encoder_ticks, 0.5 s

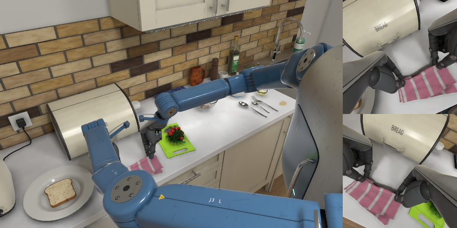R joints 22 58 -39 112 41 -77 92, 640 -371 942, -7 40 -91, 67 -66 -34, 0, tips 21 53 177, 24 72 178, 9 64 89, -14 61 79, -31 60 72. L joints 70 -9 -90 44 81 -59 14, 749 -263 941, -38 9 -92, -67 66 34, 0, tips 23 -57 176, 23 -78 178, 9 -64 89, -14 -61 79, -31 -59 72. Torso joints 568. Camera 370 439 1765, 16 -80 -58, -98 -19 -2
2300,2712,1605,3319,2518,1177,3089,0,21,53,177,24,72,178,9,64,89,-14,61,79,-31,60,72,2845,1943,1018,2554,2966,1380,2205,0,23,-57,176,23,-78,178,9,-64,89,-14,-61,79,-31,-59,72,568

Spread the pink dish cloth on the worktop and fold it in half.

2318,2730,1590,3378,2422,1143,3130,0,23,69,172,26,57,172,9,64,89,-15,61,79,-31,59,72,2859,2011,1025,2692,2906,1457,2286,0,22,-66,173,24,-69,175,9,-64,89,-14,-62,79,-31,-59,72,568
